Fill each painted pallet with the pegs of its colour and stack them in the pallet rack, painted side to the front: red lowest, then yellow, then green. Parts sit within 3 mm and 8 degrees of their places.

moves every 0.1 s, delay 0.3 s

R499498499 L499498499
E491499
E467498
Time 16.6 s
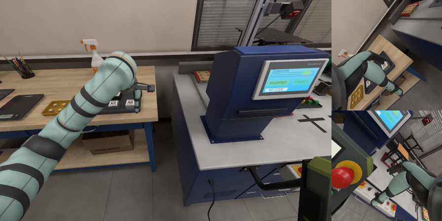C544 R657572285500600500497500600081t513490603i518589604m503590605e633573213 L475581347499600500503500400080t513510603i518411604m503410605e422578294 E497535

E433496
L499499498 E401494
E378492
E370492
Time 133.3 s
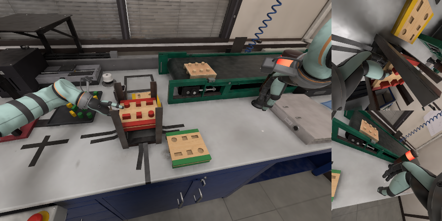C544 R571553314500600499547501588027t512519604i520559605m505559605e626527260 L462592344599487495487401498007t513460602i520441605m505441605e399560272 E488532

hold
hold
hold
L500498498500499506500
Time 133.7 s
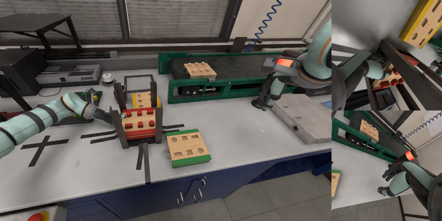C544 R571553314500600499547501588027t512519604i520559605m505559605e626527260 L462603344599487495487401498006t513460602i520441605m505441605e401567273 E488532

L501499498499499512500
L502500498499499515500
L503501498500500515500e503480506
L502502499501500515500
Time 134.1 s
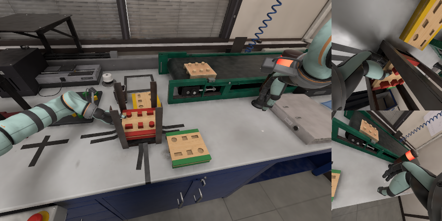C544 R571553314500600499547501588027t512519604i520559605m505559605e626527260 L462603344600494496494400498007t513460602i520441605m505441605e401566273 E488532

L502501499501500513500
L502500498500500508500m500514495
hold
L500498499
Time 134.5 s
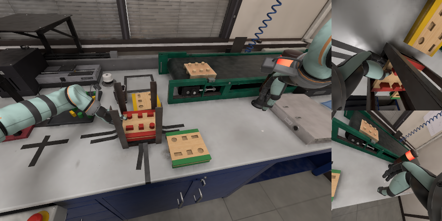C544 R571553314500600499547501588027t512519604i520559605m505559605e625527261 L463605344599516497516401498006t513458602i520440605m505440605e401558274 E488532

hold
L499498498500501499500
L498496498500501491500
L497494498500501485500
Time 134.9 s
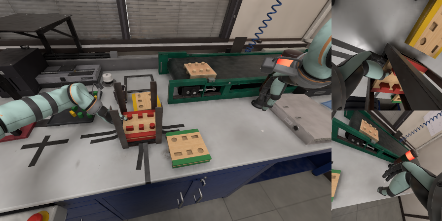C544 R571553314500600499547501588027t512519604i520559605m505559605e626527261 L463606344598521497521402498005t513458601i520440605m506440605e401556275 E488532

L497495498500500489500
L498497499500500497500
L501500498501500507500
L504502498501500514500
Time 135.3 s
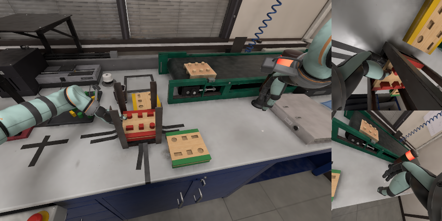C544 R571553314500600499547501588027t512519604i520559605m505559605e626527260 L462604344600507495507400499006t513458602i520440605m506440605e401559274 E488532

L503501498501500511500
L501499499
Lt503479487i498513496m499515494
hold
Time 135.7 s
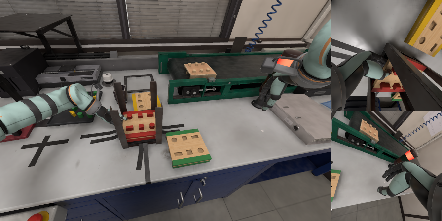C544 R571553314500600499547501588027t512519604i520559605m505559605e626527260 L463606344598519495519402498006t513458601i520440605m506440605e401557275 E488532

hold
Rt500497501i499505502m500497498
Rt500488501i498515502m499486488
Rt500478500i496523500m499480475
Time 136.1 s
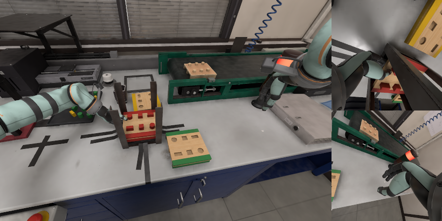C544 R571553314500600499547501588027t512519604i520559605m505559605e626527260 L463606344598520495520402497006t513458601i519440605m506440605e402556275 E488532

Rt501475498i496523497m500483464
Rt501481498i495515497
Rt500490498
Rt500496499m500499495
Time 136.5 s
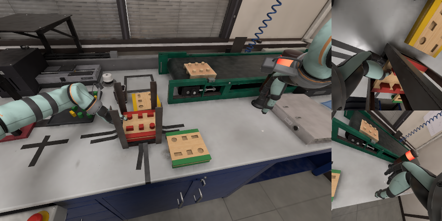C544 R571553314500600499547501588043t512504605i517578607m504541586e625527260 L463606344598520495520402497006t513458601i519440605m506440605e401556275 E488532

Rm500500496
R498499500500499500500t500507501i499498501 L500499498500500501500t502484492i499510498m499512496
R492503506502495499500t500513501i500492501 L500501498500500506500t501495498i500503500m500504499
R484508513504489499500t500515501i500489501 L499503499499500511500t500501500i500499500m500499500
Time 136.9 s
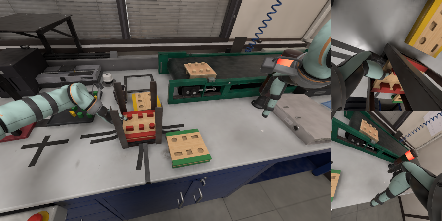C544 R571553314500600499547501588060t513490603i513589604m505536565e626527260 L463606344598520495520402497006t513458601i519440605m506440605e401556275 E488532

R475513522505483498500t500512500i500488500 L499505499499500514500t500501500i500499500
R468518530507478498500t500505500i500488500 L498506499500499514500t500501500i500498500m500498500
R463521535508475498500t500506500i500494500 L494505499500500508500i500499500
R461522536509474497500t500502500i500499500e478553538 L489502499t500496498i500501500
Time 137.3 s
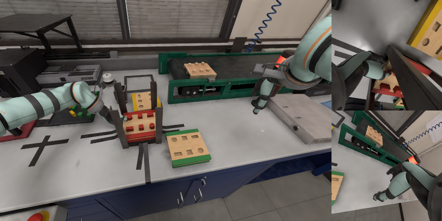C544 R566556319501600503536497593042t513503605i513579605m505536562e625529265 L463607344595531495531405498009t513461602i519439605m506439606e403554276 E488532

R460522537509474497500t500506500i500497500 L482498499t500493497i500503500
R460522536509474498500t500501500i500497500 L476493499t501490496i500504500m500500499
R460521535510474498500t500502500i500496500 L466489496t501490496i500504500m500502500
R461521534510474498500t500499500i500499500 L456486492t500504500i500504500m500504500
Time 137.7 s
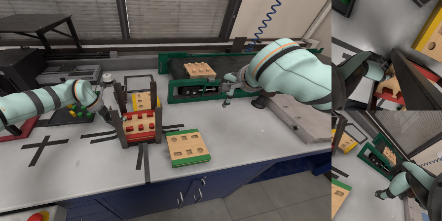C544 R550566335502599514498486599032t513509605i513571605m505536562e617547281 L459608344591540495540408498017t512468604i519438605m506437606e403550277 E488532

R462521534510473497500 L451486489t500514503m500505500
R462522535510473497500 L452488489t500516504i501502500m500504500
R462522536510474498500 L463491491t500512502m500503500
R462522537510474498500 L475494494
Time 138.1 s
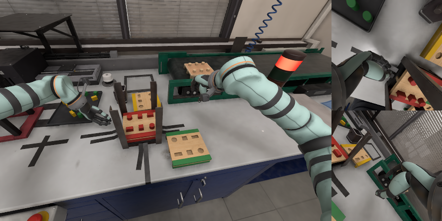C545 R533576352498597526460475588029t513511605i513568605m505536562e606569290 L443604342591540496540409498008t513462601i519443605m506440606e397548272 E488532

R463522537510473498500 L487496496
R463522536510473498500 Lt500502500i500499500
R463522537510474498500
R465522536509475498500
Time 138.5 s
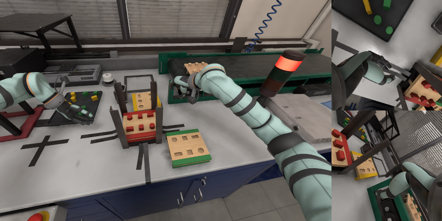C544 R516586369490593536428469561029t513510605i513568605m505536562e593579295 L428601340591540496540408498019t513476604i520444605m506444606e392546267 E488532

R471525529507480499500
R479529520506485499500
R489528509504492499500
R497522500
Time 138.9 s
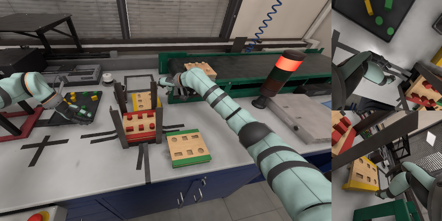C545 R500597385478589540409466525029t513510605i513568605m505536562e573578302 L428601339591540496540408498021t513477604i520444605m506444606e391545266 E488532

R501511498501500500500
hold
R501499498
hold
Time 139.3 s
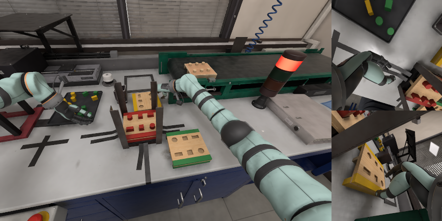C545 R496608389474588541407466514029t513510605i513568605m505536562e560578304 L428601339591540496540408498021t513477604i520444605m506444606e391545266 E488532

hold
hold
R502497498
R503496498 L502499499
hold
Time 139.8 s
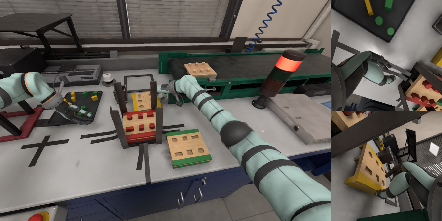C545 R496609389475587541407466514029t513510605i513568605m505536562e559579304 L428601339591540495540408498021t513477604i520444605m506444606e391545266 E488532

L501498499
hold
hold
R501504497
R501510496
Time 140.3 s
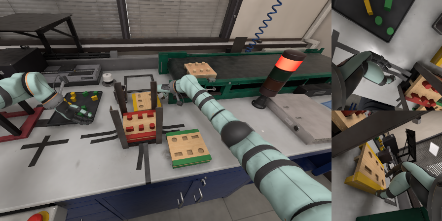C545 R496609389475587541407466514029t513510605i513568605m505536562e560579304 L428601340591540495540408498021t513477604i520444605m506444606e391545267 E488532

R501511497
R501510498
R500509498
R500508497
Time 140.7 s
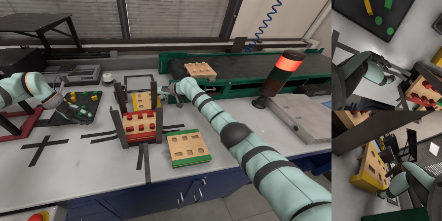C544 R496612389475587541407466514029t513510605i513568605m505536562e559580303 L428601340591540495540408498021t513477604i520444605m506444606e391545267 E488532

R501504498
hold
hold
hold
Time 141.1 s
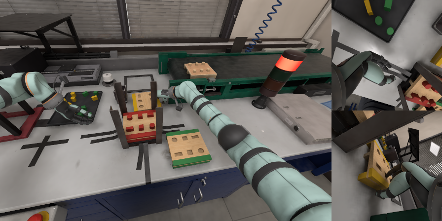C545 R496617389474587541407466514029t513510605i513568605m505536562e558581302 L428601340591540495540408498021t513477604i520444605m506444606e391545267 E488532

R501499497t500505500i500495500
hold
R501499498t500505500i500495500
Rt500504500i500501500
Rt500504500
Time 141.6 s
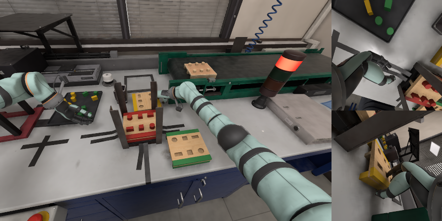C545 R496617389475587541407466514026t513512605i513566605m505536562e558581302 L428601340591540495540408498021t513477604i520444605m506444606e391545267 E488532

Rt500504500
Rt500504500
Rt500505500
hold
Rt500501500i500499500
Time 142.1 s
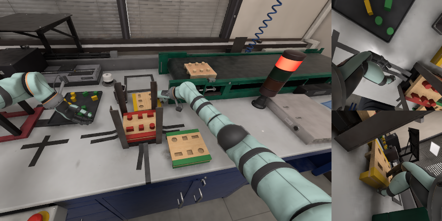C544 R496617389474587541407466514020t513518605i513566605m505536562e557581302 L428601340591540495540408498021t513477604i520444605m506444606e391545267 E488532

Rt501509498i501490499m500500499
Rt501515495i501484497m500500497
Rt501516495i501482497
Rt501513496i501485497m500500497
Rt501511497i501487498m500500497
R501498498500501500500i502488498
Rm501500497
